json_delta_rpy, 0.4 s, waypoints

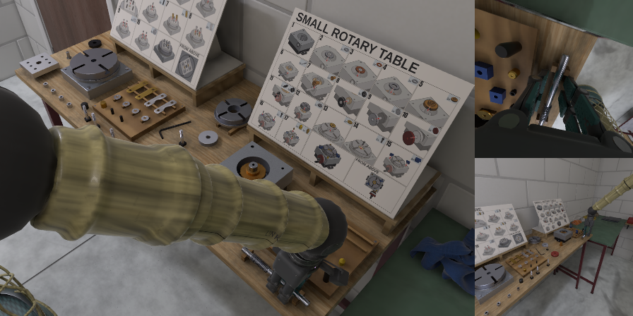R 556 -750 882, 1 17 -99, -100 8 0, 30. Base. Camera 181 -946 1650, 53 45 -71, 65 -76 0

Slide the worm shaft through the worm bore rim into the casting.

{"arm": {"position": {"x": 0.1, "y": -2.0, "z": -0.6}, "rotation": {"roll": 0.0, "pitch": -0.1, "yaw": 0.0}}}
